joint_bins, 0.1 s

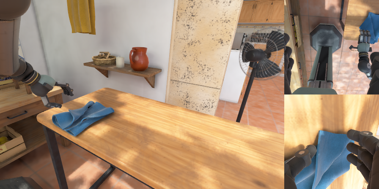R joints 53 77 -122 139 34 -59 66, 378 -294 853, 63 -4 -78, 78 2 63, 50, tips 0 -35 145, 23 33 147, 0 33 147, -23 33 146. L joints 151 -8 -122 75 -69 68 -102, 482 -64 1307, 0 0 -100, 0 -100 0, 126, tips 0 76 145, 23 -74 147, 0 -74 147, -23 -74 147. Torso joints 776. Camera 18 -933 1154, 79 47 -39, 52 -86 2

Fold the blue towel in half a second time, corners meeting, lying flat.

115 116 125 124 171 135 101 101 128 128 128 128 128 128 128 128 128 128 128 128 128 128 128 128 128 128 128 255 128 128 128 128 128 128 128 128 128 128 128 128 128
